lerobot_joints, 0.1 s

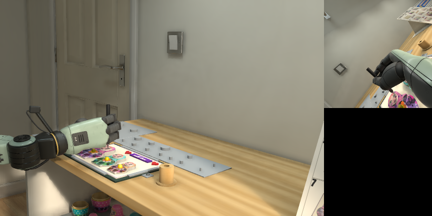R joints 78 1 89 99 -55 -12, 411 -443 911, 97 23 3, 22 -96 17, 5, tips 20 44 148, 26 70 150, 5 66 150, -16 62 145. Torso joints 593. Camera -414 -1090 1140, 86 48 -18, 49 -87 3
{"j1.pos": 77.9, "j2.pos": 1.4, "j3.pos": 88.7, "j4.pos": 98.6, "j5.pos": -54.6, "j6.pos": -11.9, "grip.pos": 5, "thumb_x.pos": 19.6, "thumb_y.pos": 43.5, "thumb_z.pos": 148.0, "index_x.pos": 26.4, "index_y.pos": 69.6, "index_z.pos": 149.6, "middle_x.pos": 5.4, "middle_y.pos": 66.4, "middle_z.pos": 149.7, "ring_x.pos": -15.6, "ring_y.pos": 62.4, "ring_z.pos": 144.5, "t1.pos": 593.3}

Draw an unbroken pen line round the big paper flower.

{"j1.pos": 77.5, "j2.pos": 1.6, "j3.pos": 88.4, "j4.pos": 98.8, "j5.pos": -54.3, "j6.pos": -12.1, "grip.pos": 0, "thumb_x.pos": 18.1, "thumb_y.pos": 71.2, "thumb_z.pos": 136.2, "index_x.pos": 25.9, "index_y.pos": 51.2, "index_z.pos": 141.6, "middle_x.pos": 5.5, "middle_y.pos": 59.1, "middle_z.pos": 146.2, "ring_x.pos": -15.5, "ring_y.pos": 60.8, "ring_z.pos": 143.9, "t1.pos": 593.3}
